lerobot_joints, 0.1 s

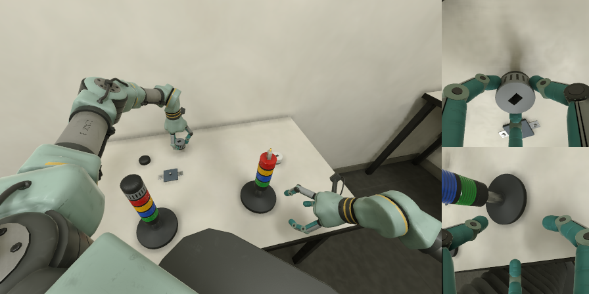R joints 57 42 -75 117 -132 63 -18, 453 -38 849, 19 61 -77, -23 -73 -64, 81, tips 0 -48 146, 42 24 146, -42 24 147. L joints 88 48 -125 53 -88 72 -65, 556 499 795, 0 0 -100, 71 -70 0, 44, tips 0 29 146, 26 -15 146, -27 -15 146. Torso joints 357. Base. Head 28 45. Camera 96 38 1394, 62 33 -71, 47 -88 0
{"right_j1.pos": 57.0, "right_j2.pos": 41.6, "right_j3.pos": -75.5, "right_j4.pos": 116.9, "right_j5.pos": -131.6, "right_j6.pos": 62.5, "right_j7.pos": -18.1, "right_grip.pos": 57, "right_thumb_x.pos": 0.0, "right_thumb_y.pos": -48.4, "right_thumb_z.pos": 146.4, "right_index_x.pos": 42.0, "right_index_y.pos": 24.1, "right_index_z.pos": 146.4, "right_middle_x.pos": -42.0, "right_middle_y.pos": 24.0, "right_middle_z.pos": 146.7, "left_j1.pos": 88.3, "left_j2.pos": 47.7, "left_j3.pos": -124.6, "left_j4.pos": 52.8, "left_j5.pos": -87.5, "left_j6.pos": 72.2, "left_j7.pos": -64.8, "left_grip.pos": 31, "left_thumb_x.pos": 0.0, "left_thumb_y.pos": 29.2, "left_thumb_z.pos": 146.3, "left_index_x.pos": 25.5, "left_index_y.pos": -15.0, "left_index_z.pos": 146.3, "left_middle_x.pos": -26.7, "left_middle_y.pos": -14.9, "left_middle_z.pos": 145.9, "t1.pos": 356.7, "forward.pos": 0.0, "left.pos": 0.0, "turn_left.pos": 0.0, "pan.pos": 28.0, "tilt.pos": 45.1}

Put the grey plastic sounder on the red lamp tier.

{"right_j1.pos": 57.0, "right_j2.pos": 41.5, "right_j3.pos": -75.5, "right_j4.pos": 116.8, "right_j5.pos": -131.6, "right_j6.pos": 62.5, "right_j7.pos": -18.1, "right_grip.pos": 57, "right_thumb_x.pos": 0.0, "right_thumb_y.pos": -48.2, "right_thumb_z.pos": 146.3, "right_index_x.pos": 41.7, "right_index_y.pos": 24.5, "right_index_z.pos": 146.4, "right_middle_x.pos": -42.5, "right_middle_y.pos": 24.2, "right_middle_z.pos": 146.7, "left_j1.pos": 96.2, "left_j2.pos": 49.7, "left_j3.pos": -126.6, "left_j4.pos": 59.4, "left_j5.pos": -90.6, "left_j6.pos": 77.1, "left_j7.pos": -61.0, "left_grip.pos": 20, "left_thumb_x.pos": 0.0, "left_thumb_y.pos": 12.2, "left_thumb_z.pos": 139.8, "left_index_x.pos": 3.9, "left_index_y.pos": -2.1, "left_index_z.pos": 136.0, "left_middle_x.pos": -5.8, "left_middle_y.pos": -4.0, "left_middle_z.pos": 136.2, "t1.pos": 356.8, "forward.pos": 0.0, "left.pos": 0.0, "turn_left.pos": 0.0, "pan.pos": 28.0, "tilt.pos": 45.1}
